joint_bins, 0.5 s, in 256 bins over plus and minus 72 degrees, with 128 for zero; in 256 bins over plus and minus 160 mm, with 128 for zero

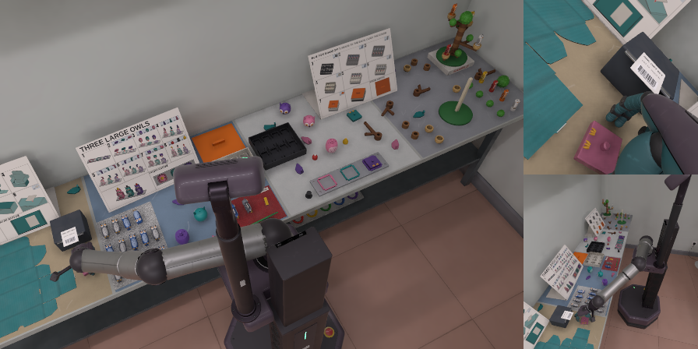R joints -81 84 -44 48 16 36 58, 441 603 17, 0 0 -100, 98 19 0, 71, tips 15 4 124, 24 89 125, 7 90 125, -10 40 66, -21 39 60. Torso joints 685. Base. Camera -499 254 1526, 54 -22 -81, -44 -90 -5

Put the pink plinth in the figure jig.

128 128 128 128 128 128 128 171 128 132 128 128 123 128 128 124 128 128 128 128 128 128 128 128 128 128 128
